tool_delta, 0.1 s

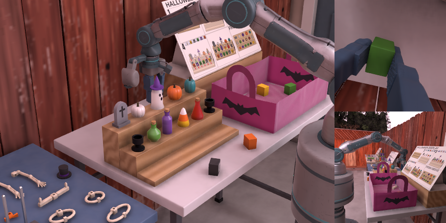R -66 782 1733, 0 100 0, -66 0 -75, 29. Base. Camera 861, 0 43 90, 100 1 0

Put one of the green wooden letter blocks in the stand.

R500503501500500503486 B500500500
